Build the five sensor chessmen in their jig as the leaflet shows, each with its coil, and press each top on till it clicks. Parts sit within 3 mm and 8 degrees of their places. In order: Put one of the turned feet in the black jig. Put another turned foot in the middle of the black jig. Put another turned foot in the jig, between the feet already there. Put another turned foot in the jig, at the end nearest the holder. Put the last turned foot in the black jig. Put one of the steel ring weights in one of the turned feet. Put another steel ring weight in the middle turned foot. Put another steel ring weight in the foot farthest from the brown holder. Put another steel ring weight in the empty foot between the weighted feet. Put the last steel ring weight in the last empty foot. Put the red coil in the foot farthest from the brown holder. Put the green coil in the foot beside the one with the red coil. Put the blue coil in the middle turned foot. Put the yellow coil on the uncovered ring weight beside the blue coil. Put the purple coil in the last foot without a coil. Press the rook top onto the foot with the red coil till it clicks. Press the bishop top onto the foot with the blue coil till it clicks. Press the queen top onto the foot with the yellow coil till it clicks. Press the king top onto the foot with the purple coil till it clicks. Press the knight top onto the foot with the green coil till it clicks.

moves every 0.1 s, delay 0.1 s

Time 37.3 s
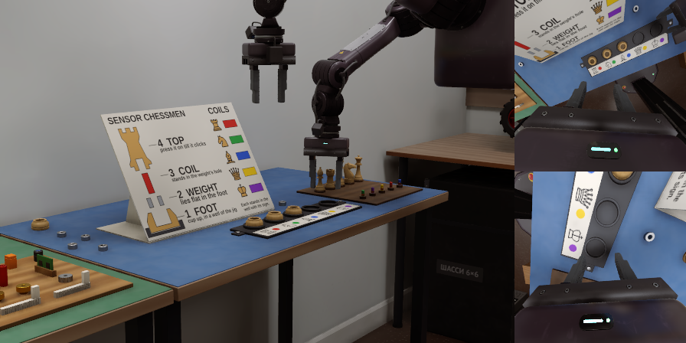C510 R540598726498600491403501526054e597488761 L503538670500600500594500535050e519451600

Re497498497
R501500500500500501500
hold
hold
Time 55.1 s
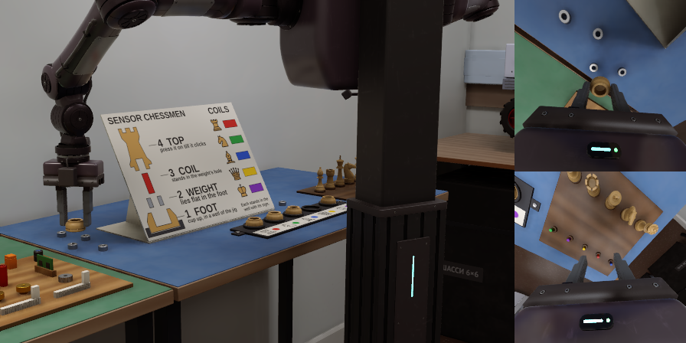C510 R580580774500600500503500600050e636478738 L408596619499600500599501489038e443484569

L551499515e506502495
L550499519e499502501
L549499522e488498509
L547498525e475491522
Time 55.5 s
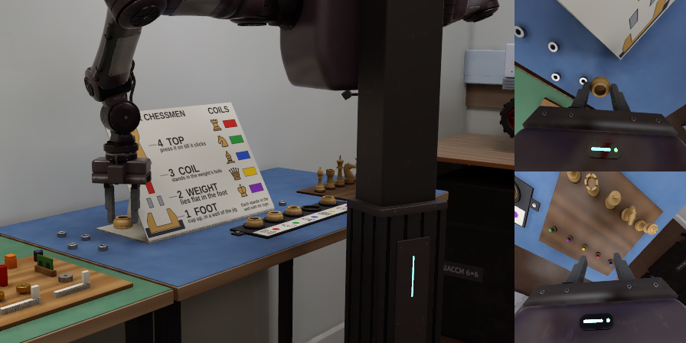C510 R580580774500600500503500600050e636479738 L431596626500600500599500489038e446484566

L548499526e470494531
L546499528e468502538
L544499529
L545499530
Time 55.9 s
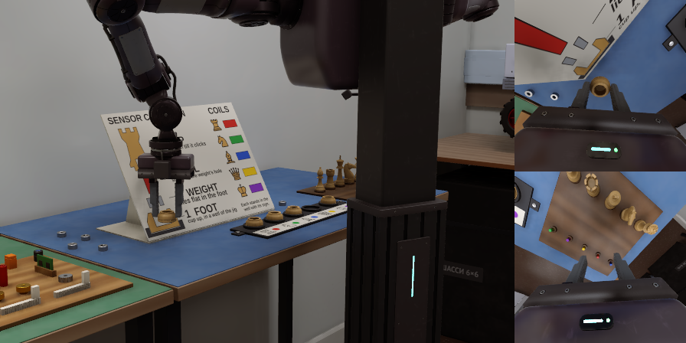C510 R580580774500600500503500600050e636478738 L451595638500600500599500489038e434483579

L544499531
L542499532
L542499533
L542499533
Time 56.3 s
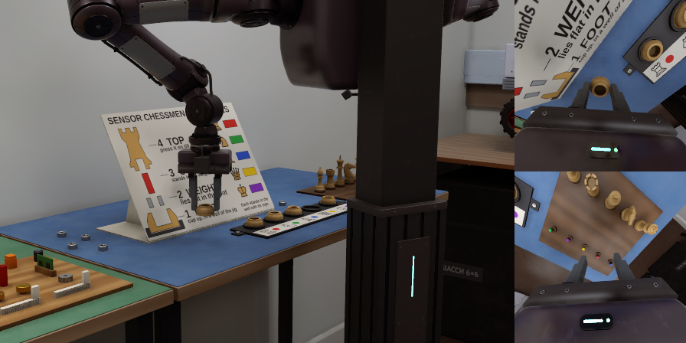C510 R580580774500600500503500600050e636478738 L471595652500600500599500489038e421490608

L541499534
L541499535e518514581
L541499535e526509576
L540498536e531509564
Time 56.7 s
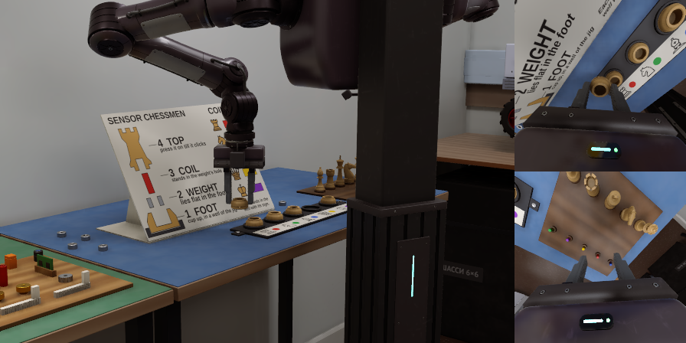C510 R580580774500600500503500600050e636479738 L489595668500600500599500489038e424498645

L540498536e535509554
L539499535e537501550
L538500535e540495546
L538500536e540498538
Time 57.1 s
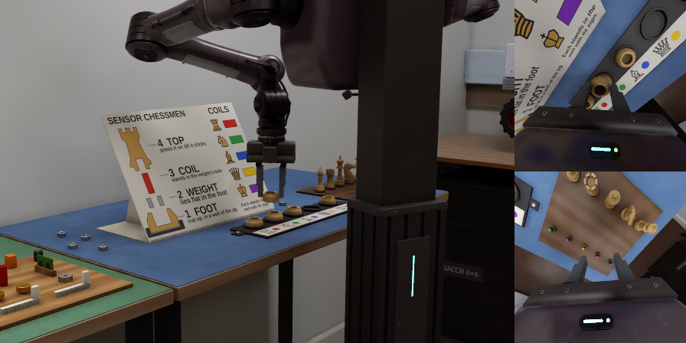C510 R580580774500600500503500600050e637479738 L507595685500600500599500489038e439501671

L538501536e538503530
L535503534e537505524
L530504530e534506518
L523508522e526506512
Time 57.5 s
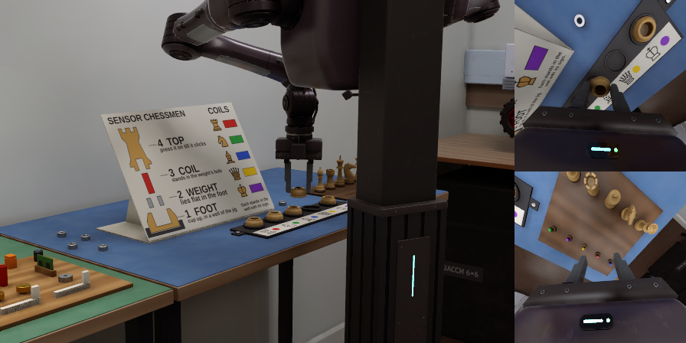C510 R580580774500600500503500600050e637479738 L524596701500600499599500489038e457502686

L515510514
L506509506
L501507501
L500504499
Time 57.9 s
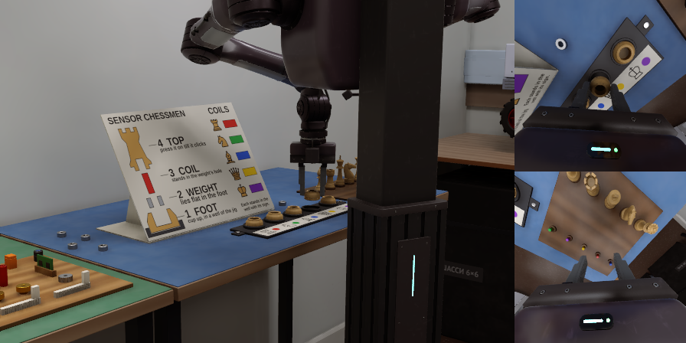C510 R580580774500600500503500600050e636479738 L531600709500600500599500489038e465504689

hold
hold
hold
L499500498
hold
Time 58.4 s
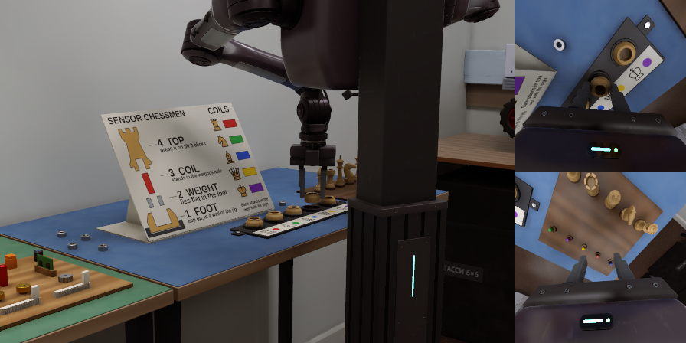C510 R580580774500600500503500600050e636479738 L531601709500600500599500489038e465505689

hold
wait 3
L498499499
hold
hold
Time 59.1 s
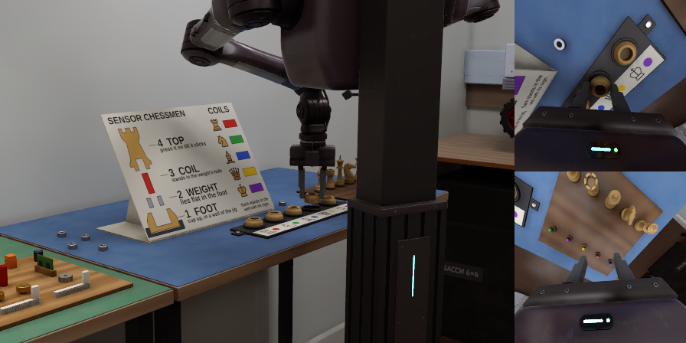C510 R580580774500600500503500600050e636479738 L531601709500600500599500489038e465505689

hold
L500505498
L500509498
L499509498
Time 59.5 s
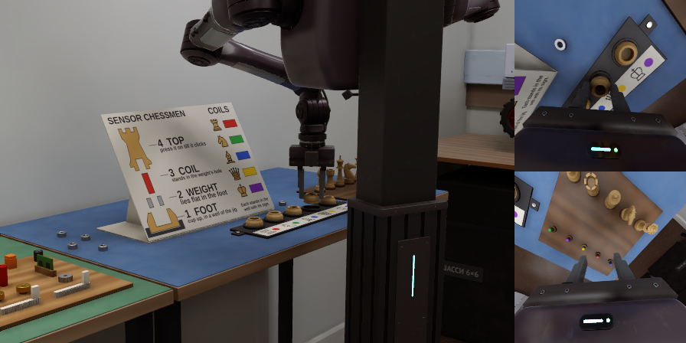C510 R580580774500600500503500600050e636479738 L530602709500600500599500489038e465505689

L499507499
L500505499
L500504498
hold
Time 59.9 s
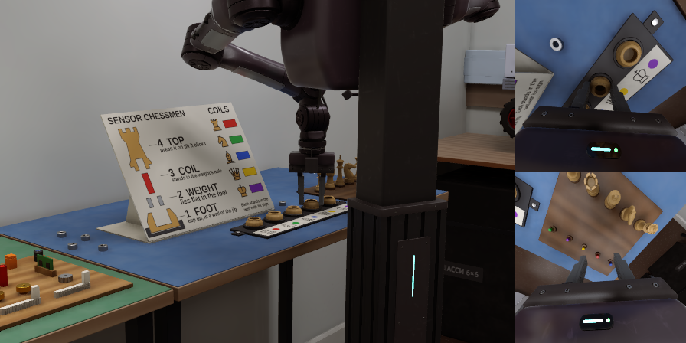C510 R580580774500600500503500600050e637479738 L530605709500600500599500489038e466507689

L499500499
hold
hold
L499499499500500500512
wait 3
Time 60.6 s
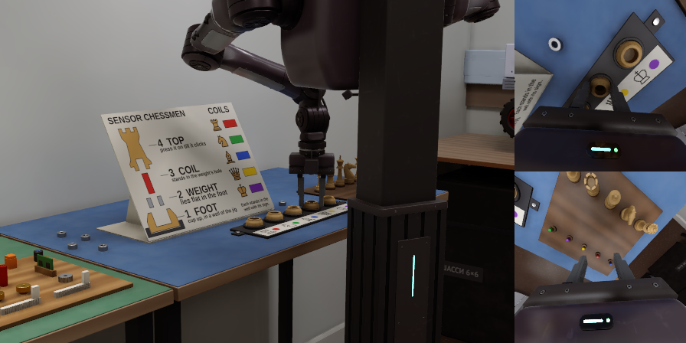C510 R580580774500600500503500600050e636479738 L530606709500600500599500489038e466507688

hold
hold
hold
hold
L500491498
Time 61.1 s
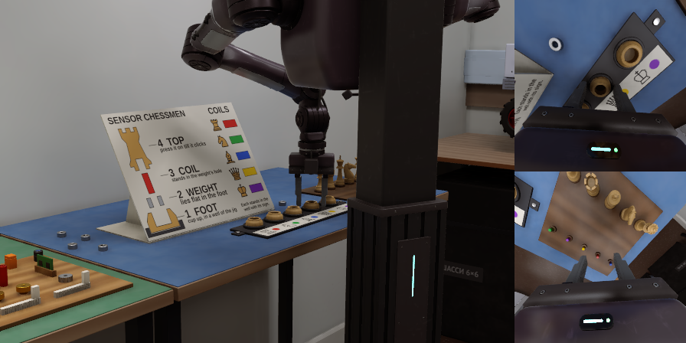C510 R580580774500600500503500600050e636479738 L530606709500600500599500489050e466507688

L500482498500500500484
L500473499
L499465500e498473507
L498456500e497459509
